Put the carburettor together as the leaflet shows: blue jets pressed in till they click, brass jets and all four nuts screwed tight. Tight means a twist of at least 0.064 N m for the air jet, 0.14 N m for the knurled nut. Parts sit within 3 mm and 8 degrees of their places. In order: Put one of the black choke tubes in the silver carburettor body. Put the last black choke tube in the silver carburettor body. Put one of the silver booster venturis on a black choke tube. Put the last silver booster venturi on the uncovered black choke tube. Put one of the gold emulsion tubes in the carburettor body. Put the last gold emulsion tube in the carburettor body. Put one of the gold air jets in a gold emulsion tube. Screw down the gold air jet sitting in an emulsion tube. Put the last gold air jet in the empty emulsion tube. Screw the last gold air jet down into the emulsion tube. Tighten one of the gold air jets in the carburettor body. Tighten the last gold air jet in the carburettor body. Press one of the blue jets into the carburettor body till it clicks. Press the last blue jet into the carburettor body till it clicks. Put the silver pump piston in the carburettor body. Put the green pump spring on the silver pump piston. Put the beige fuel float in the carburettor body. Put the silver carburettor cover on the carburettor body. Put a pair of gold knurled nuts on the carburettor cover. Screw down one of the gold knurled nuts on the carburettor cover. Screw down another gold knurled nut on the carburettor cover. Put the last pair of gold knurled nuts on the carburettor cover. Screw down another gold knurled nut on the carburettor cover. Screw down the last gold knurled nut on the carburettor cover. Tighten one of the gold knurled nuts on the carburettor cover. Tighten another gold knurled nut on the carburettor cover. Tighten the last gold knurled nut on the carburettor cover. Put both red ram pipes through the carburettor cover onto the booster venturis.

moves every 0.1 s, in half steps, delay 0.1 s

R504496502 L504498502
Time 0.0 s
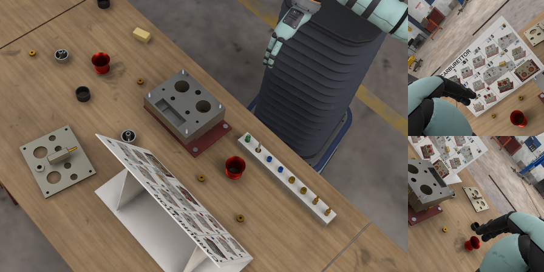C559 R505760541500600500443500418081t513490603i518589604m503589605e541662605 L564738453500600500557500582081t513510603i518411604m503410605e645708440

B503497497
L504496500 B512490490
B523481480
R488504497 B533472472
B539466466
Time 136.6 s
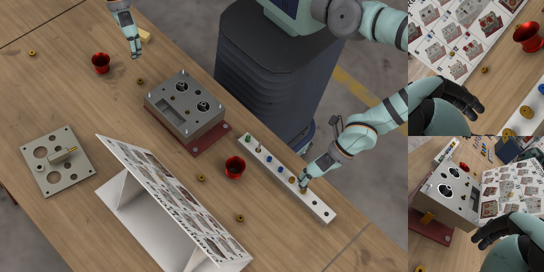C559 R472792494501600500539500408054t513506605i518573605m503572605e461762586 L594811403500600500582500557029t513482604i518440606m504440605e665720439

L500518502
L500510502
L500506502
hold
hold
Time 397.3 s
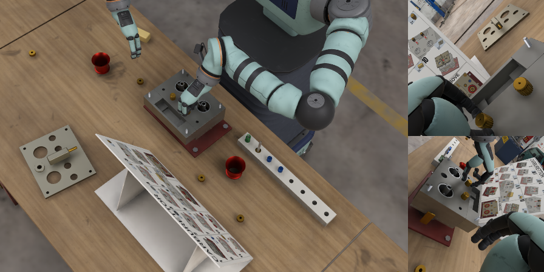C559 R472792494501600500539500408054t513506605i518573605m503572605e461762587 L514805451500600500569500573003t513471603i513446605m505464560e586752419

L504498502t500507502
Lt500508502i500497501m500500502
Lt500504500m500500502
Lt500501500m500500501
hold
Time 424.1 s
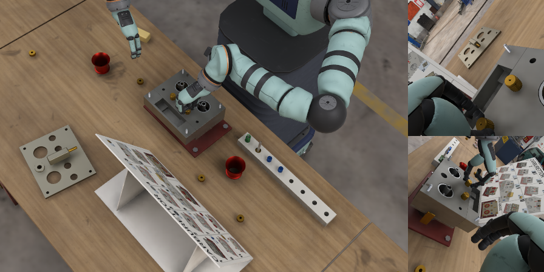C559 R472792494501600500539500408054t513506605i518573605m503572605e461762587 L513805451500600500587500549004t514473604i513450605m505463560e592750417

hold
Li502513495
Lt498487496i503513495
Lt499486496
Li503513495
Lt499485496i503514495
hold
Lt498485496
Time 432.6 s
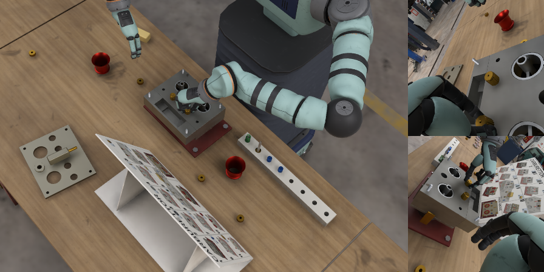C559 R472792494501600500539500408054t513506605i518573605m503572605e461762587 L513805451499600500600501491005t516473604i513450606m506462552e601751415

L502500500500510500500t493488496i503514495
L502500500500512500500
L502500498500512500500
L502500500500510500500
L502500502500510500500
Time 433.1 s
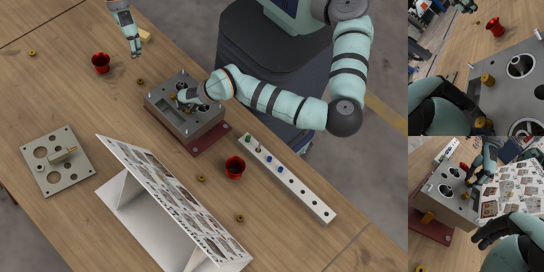C559 R472792494501600500539500408054t513506605i518573605m503572605e461762587 L513805451499600500598501481004t512473604i515450606m506462552e602751415

L502500502500510500500
L502500502500510500500
L502500502500512500500
L502498500500512498500t499488496
L502500500498510498500
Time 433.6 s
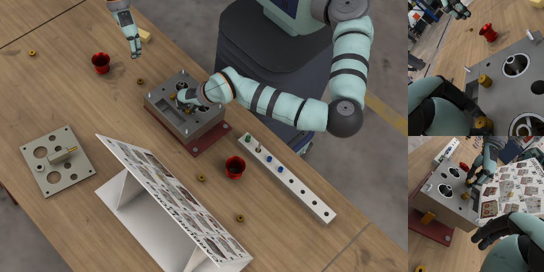C559 R472792494501600500539500408054t513506605i518573605m503572605e461762587 L513805451499600501596501472004t512473604i514450606m506462552e602751415

L502500502498510500500
L502500502500514500500
L502500500500524500500
L502500500500530500500
L502500502500524500500
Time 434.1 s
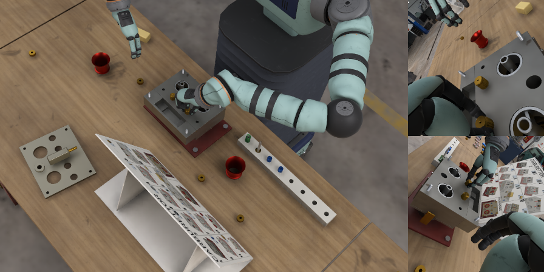C559 R472792494501600500539500408054t513506605i518573605m503572605e461762587 L513805451499600500590501457004t514473604i514450606m506462552e601751415

L502500502500512500500
hold
L502500502500502500500
L502498502500500500500
hold
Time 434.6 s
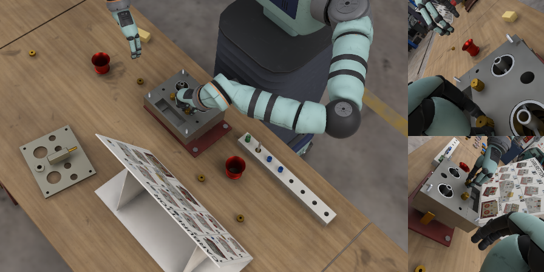C559 R472792494501600500539500408054t513506605i518573605m503572605e461762587 L513805451499600500587501450004t514473604i514450606m506462552e601752415

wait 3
Lt497490497i501511496
Lt498496499i500504499
Lt500501500i500499500
Lt500501500
Lt500502500i501498500
Li500498500
Lt500502500
Li500498500
Lt499500500
Lt500499500
hold
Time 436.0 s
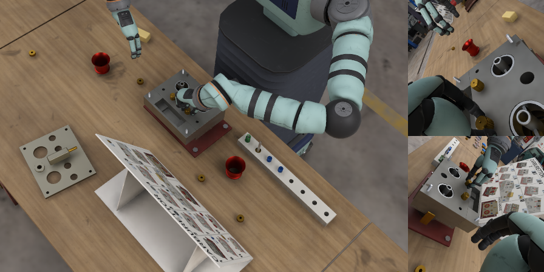C559 R472792494501600500539500408054t513506605i518573605m503572605e461762587 L513805451499600500587501450008t515475604i514447605m506462552e601752415

hold
Li500499500
hold
Lt500499499
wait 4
L502496502t500500501
L500494502
hold
Li500501500
hold
Lt500499499
hold
L502498502500496500500
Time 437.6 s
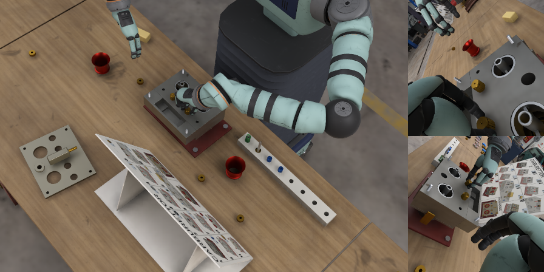C559 R472792494501600500539500408054t513506605i518573605m503572605e461762587 L513805451499600500587501450009t515476605i514447605m506462552e601752415

L502498502500474500500
L502496502500450500500
L504496502500440500500
L504496502500440500500
L502496502500440500500
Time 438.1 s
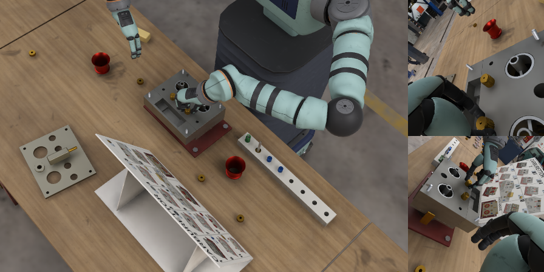C559 R472792494501600500539500408054t513506605i518573605m503572605e461762587 L513805451500600500600500491008t515475604i514447605m506462552e601749415

L500496502500438500500
L500498502500438500500
L502498502500438500500
L502498502498444500500
L502496502498464500500
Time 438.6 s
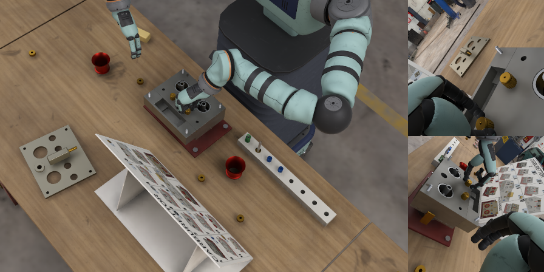C559 R472792494501600500539500408054t513506605i518573605m503572605e461762587 L513805451499600500589501546009t514476604i514447605m506462552e593749417

hold
L502498502t500499500
hold
hold
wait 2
Lt498501500i499505500m499502510
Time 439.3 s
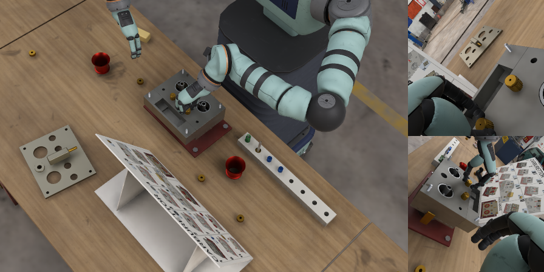C559 R472792494501600500539500408054t513506605i518573605m503572605e461762587 L513805451499600500586501551009t514476604i514447605m506462552e591749417

hold
Li500505500
Lt500498500i500502499
L504498502t500494499i501506498m500499500
L504500502t501489497i502511496m501500497
Lt501488497i502512496
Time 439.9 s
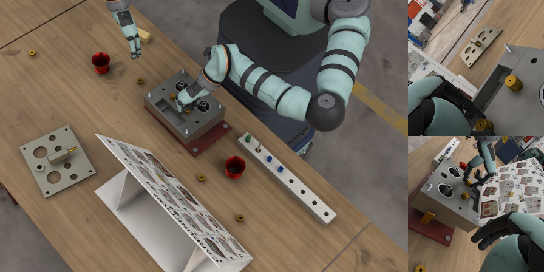C559 R472792494501600500539500408054t513506605i518573605m503572605e461762587 L513805451499600500586501551005t513475604i513451605m505463562e591749417

L502500502t501488497i502513496
Lt501489497m500500497
Li501512495
L502502500m500500497
hold
L504500502m500500497
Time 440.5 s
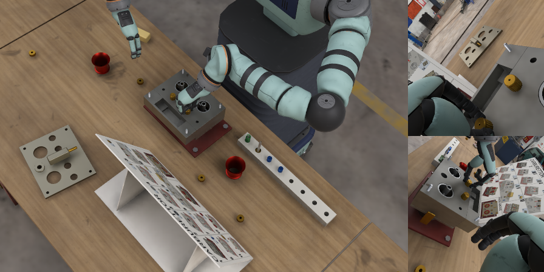C559 R472792494501600500539500408054t513506605i518573605m503572605e461762587 L513805451499600500586501551004t513474604i513452605m506464557e591749417

hold
hold
hold
L502500500m500499499
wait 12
L502500500500504500500
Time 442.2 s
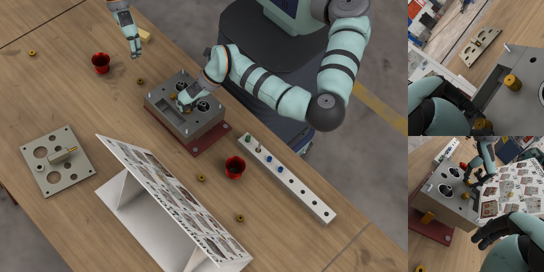C559 R472792494501600500539500408054t513506605i518573605m503572605e461762587 L513805451499600500586501551004t513474604i513451605m506462553e591749417

L502500500500514500500
L504500500500520500500
L504500502500522500500
L502500502500522500500
L502500502500520500500
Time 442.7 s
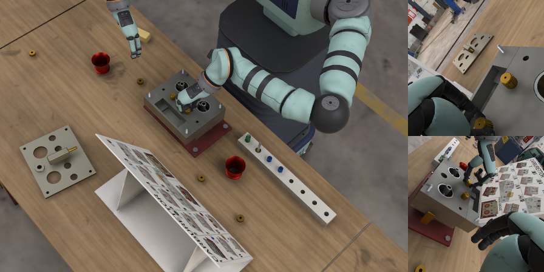C559 R472792494501600500539500408054t513506605i518573605m503572605e461762587 L513805451500600500593501537004t514474604i513451605m506462553e595750416

L504500502500520502500
L502500502500522500500
L502500500500522500500
L502500500500522500500t497490497m500500499
L502500502500522500500
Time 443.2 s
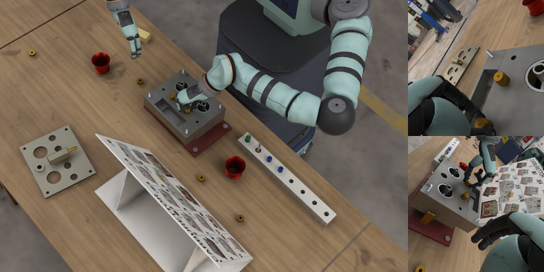C559 R472792494501600500539500408054t513506605i518573605m503572605e461762587 L513805451499600499598501519004t516474604i513451605m506462553e598750415

L502500502502522500500
L502500500500520500500
L504500500500514500500
L504500498500508500500
L502500500500506500500
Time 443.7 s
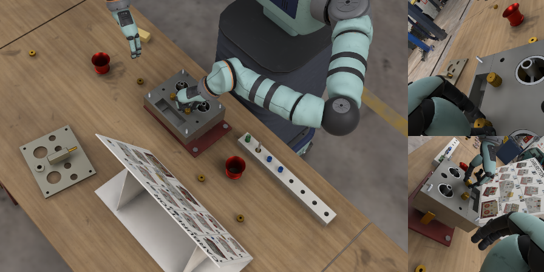C559 R472792494501600500539500408054t513506605i518573605m503572605e461762587 L513805452499600500600501502004t515473604i513451605m506462553e600750415

L502500500500508500500
L502500500500508500500t495490497i502513496
L502500498500508500500
L502500500500508500500
L502502500500506500500
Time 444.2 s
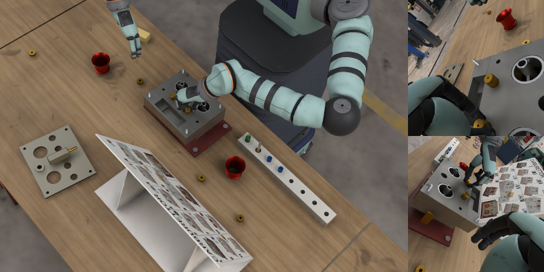C559 R472792494501600500539500408054t513506605i518573605m503572605e461762587 L513805452500600500600500495004t515474604i513452605m506463552e600750415

L502500500500510500500
L504500498500516500500
L502500500500520500500
L502500500500520500500
L502500500500514500500
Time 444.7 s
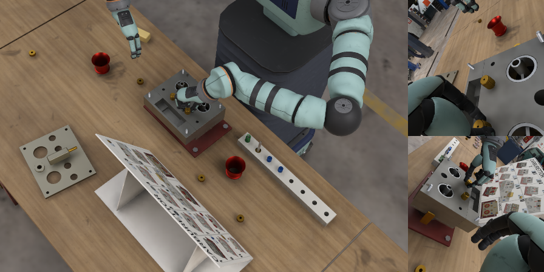C559 R472792494501600500539500408054t513506605i518573605m503572605e461762587 L513805452500600500598501482003t514473604i513453605m506463552e601749415

L502500500500508500500
L502500500498508500500
L502500500498508500500
L502502500500508500500
L502500498500508500500t495489496
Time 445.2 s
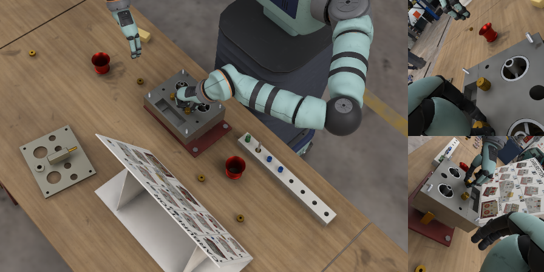C559 R472792494501600500539500408054t513506605i518573605m503572605e461762587 L513805453499600500597501474003t514473604i514454605m506463552e601749415

L504500500500508500500
L502500498500508500500
L502500498500510500500
L502500498500516500500
L500500498500520500500
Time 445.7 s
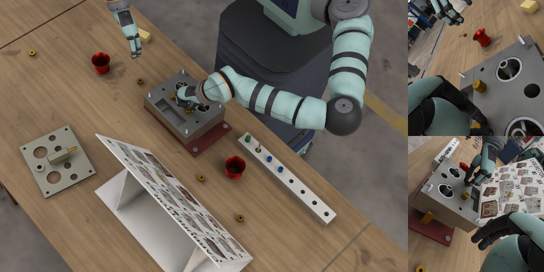C559 R472792494501600500539500408054t513506605i518573605m503572605e461762586 L513806453500600501594500466000t512472604i514456604m506463552e601750415

L500500498498516502500
L500500498498508502500t497492498i501507497
hold
hold
hold
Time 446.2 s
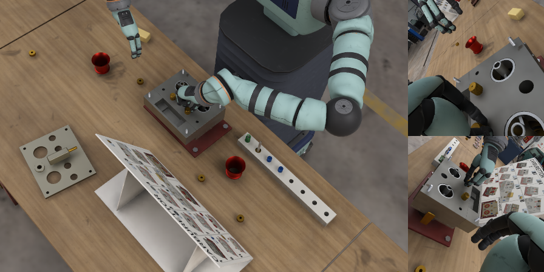C559 R472792494501600500539500408054t513506605i518573605m503572605e461762586 L513805453499600500590501457000t513472604i514457604m506463552e601750415

L502502498500516500500
L504500498500540500500
L504500500500558500500
L502500500500564500500t501490497i501507497
L502500500500570500500
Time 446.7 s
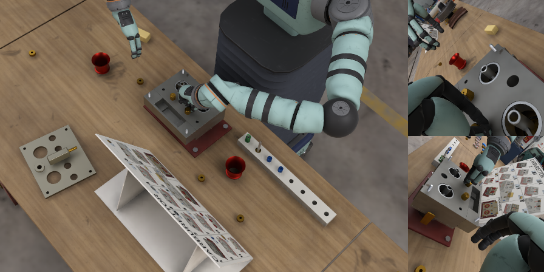C559 R472792494501600500539500408054t513506605i518573605m503572605e461762586 L514806453500600500568500427000t514469603i515461602m506463552e598753416

L502500500500574500500
L502500502500574500500i501504499
L504500502500574500500
L504498500500576500500
L504498500500576500500t497504502i499495502m499501510
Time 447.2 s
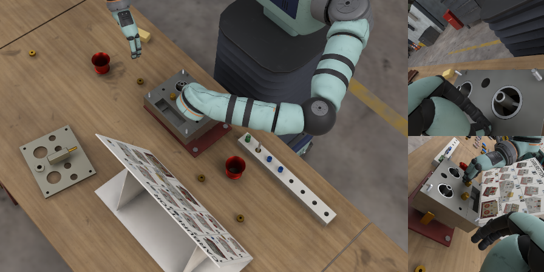C559 R472792494501600500539500408054t513506605i518573605m503572605e461762586 L515806453500600501505501400000t516466603i515461603m506463552e585757420

L504500500500576500500t497501502i499498502
L504500500498576500500t497500502
L502502498498570500500t497499501
L500502498500544500500t496497500
Lt496498499i501504499
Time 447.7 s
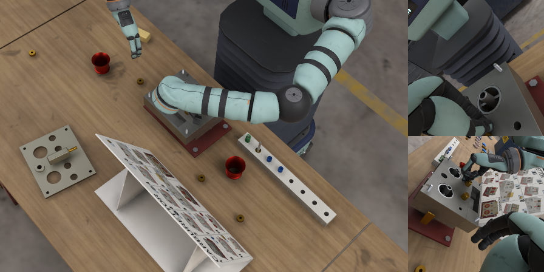C559 R472792494501600500539500408054t513506605i518573605m503572605e461762586 L516805452500600501447501415000t518465604i514457605m505464562e573755427

L500502502498504500500t496493497i502510496m501500498
Lt496490495i502514494m501500497
L502498500500500500500i502512495
Lt496495498i500506498m500500499
Lt495504500i498495500m500500502
